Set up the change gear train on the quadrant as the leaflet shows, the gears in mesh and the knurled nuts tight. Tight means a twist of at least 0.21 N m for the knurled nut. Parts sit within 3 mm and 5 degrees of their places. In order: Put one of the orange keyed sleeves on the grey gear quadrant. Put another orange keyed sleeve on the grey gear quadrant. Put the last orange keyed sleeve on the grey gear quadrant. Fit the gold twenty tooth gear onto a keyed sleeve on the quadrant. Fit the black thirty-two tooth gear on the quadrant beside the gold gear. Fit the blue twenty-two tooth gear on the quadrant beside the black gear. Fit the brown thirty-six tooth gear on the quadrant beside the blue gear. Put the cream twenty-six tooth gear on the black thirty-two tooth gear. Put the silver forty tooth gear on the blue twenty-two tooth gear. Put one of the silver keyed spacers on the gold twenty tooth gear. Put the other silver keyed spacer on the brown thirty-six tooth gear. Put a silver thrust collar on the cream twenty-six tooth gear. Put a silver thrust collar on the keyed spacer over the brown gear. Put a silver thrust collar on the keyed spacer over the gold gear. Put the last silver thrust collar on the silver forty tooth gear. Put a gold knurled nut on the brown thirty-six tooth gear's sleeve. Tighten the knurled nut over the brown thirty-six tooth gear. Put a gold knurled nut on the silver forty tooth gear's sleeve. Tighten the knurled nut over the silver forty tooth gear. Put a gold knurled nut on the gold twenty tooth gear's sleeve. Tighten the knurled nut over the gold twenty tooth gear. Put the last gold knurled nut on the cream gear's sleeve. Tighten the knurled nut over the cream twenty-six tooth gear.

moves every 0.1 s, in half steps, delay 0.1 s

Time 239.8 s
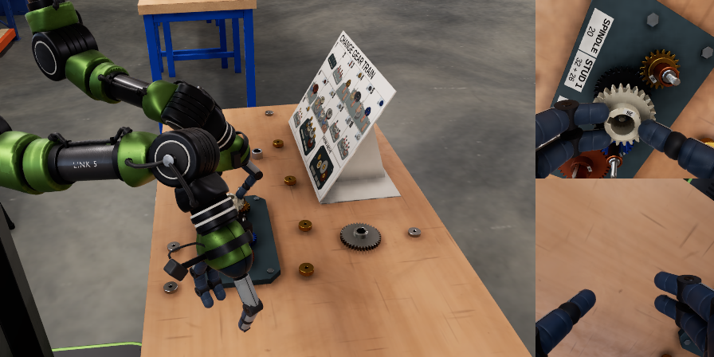C532 R484638392500600500433499574052t500465645i512534647m488534647e388588425 L480652479500600501587499550021t500519629i512480631m488482630e394584521

hold
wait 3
L496500502
L496502502
L497504504
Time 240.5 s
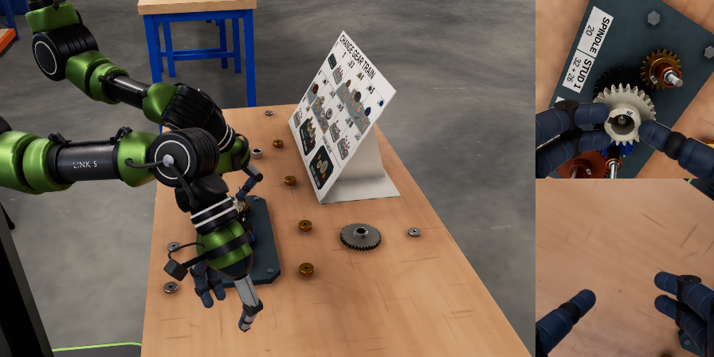C532 R484638392500600500433499574052t500465645i512534647m488534647e388588425 L480653479500600501587499550021t500519629i512480631m488482630e395584521

L497506504
L497508504
L496508502
L497508499
